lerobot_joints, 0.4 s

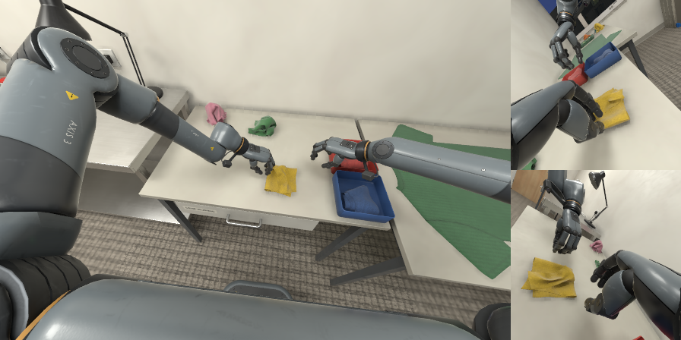R joints 56 85 -72 115 115 -16 -35, 567 -187 937, 19 27 -94, 56 76 34, 31, tips 17 24 123, 26 71 124, 6 71 125, -13 40 67. L joints 103 42 -139 98 50 24 41, 545 19 872, 1 -16 -99, -15 98 -16, 8, tips 17 -36 123, 25 -59 125, 6 -60 125, -14 -59 121. Torso joints 671. Base. Head 6 52. Camera 125 7 1418, 61 6 -79, 10 -99 0
{"right_j1.pos": 55.7, "right_j2.pos": 84.5, "right_j3.pos": -72.3, "right_j4.pos": 115.4, "right_j5.pos": 115.3, "right_j6.pos": -16.3, "right_j7.pos": -34.8, "right_grip.pos": 32, "right_thumb_x.pos": 16.8, "right_thumb_y.pos": 23.6, "right_thumb_z.pos": 123.1, "right_index_x.pos": 25.7, "right_index_y.pos": 70.7, "right_index_z.pos": 124.5, "right_middle_x.pos": 5.6, "right_middle_y.pos": 70.6, "right_middle_z.pos": 124.6, "right_ring_x.pos": -13.1, "right_ring_y.pos": 40.1, "right_ring_z.pos": 66.9, "left_j1.pos": 102.8, "left_j2.pos": 42.3, "left_j3.pos": -139.4, "left_j4.pos": 97.6, "left_j5.pos": 49.7, "left_j6.pos": 24.1, "left_j7.pos": 40.8, "left_grip.pos": 8, "left_thumb_x.pos": 16.9, "left_thumb_y.pos": -35.6, "left_thumb_z.pos": 122.8, "left_index_x.pos": 24.6, "left_index_y.pos": -59.5, "left_index_z.pos": 124.6, "left_middle_x.pos": 5.6, "left_middle_y.pos": -60.5, "left_middle_z.pos": 124.8, "left_ring_x.pos": -13.7, "left_ring_y.pos": -59.0, "left_ring_z.pos": 120.9, "t1.pos": 670.7, "forward.pos": 0.0, "left.pos": 0.0, "turn_left.pos": 0.0, "pan.pos": 6.0, "tilt.pos": 52.0}

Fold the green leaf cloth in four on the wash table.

{"right_j1.pos": 64.0, "right_j2.pos": 89.6, "right_j3.pos": -86.5, "right_j4.pos": 121.7, "right_j5.pos": 69.1, "right_j6.pos": -6.5, "right_j7.pos": 15.9, "right_grip.pos": 32, "right_thumb_x.pos": 16.9, "right_thumb_y.pos": 24.0, "right_thumb_z.pos": 123.1, "right_index_x.pos": 25.6, "right_index_y.pos": 70.6, "right_index_z.pos": 124.4, "right_middle_x.pos": 5.6, "right_middle_y.pos": 70.6, "right_middle_z.pos": 124.6, "right_ring_x.pos": -13.3, "right_ring_y.pos": 39.9, "right_ring_z.pos": 66.3, "left_j1.pos": 100.8, "left_j2.pos": 33.4, "left_j3.pos": -140.5, "left_j4.pos": 86.7, "left_j5.pos": 38.2, "left_j6.pos": 30.6, "left_j7.pos": 48.6, "left_grip.pos": 2, "left_thumb_x.pos": 17.0, "left_thumb_y.pos": -37.3, "left_thumb_z.pos": 123.2, "left_index_x.pos": 24.5, "left_index_y.pos": -56.9, "left_index_z.pos": 124.3, "left_middle_x.pos": 5.6, "left_middle_y.pos": -57.8, "left_middle_z.pos": 123.9, "left_ring_x.pos": -13.7, "left_ring_y.pos": -58.3, "left_ring_z.pos": 120.9, "t1.pos": 669.7, "forward.pos": 0.0, "left.pos": 0.0, "turn_left.pos": 0.0, "pan.pos": 5.9, "tilt.pos": 52.0}
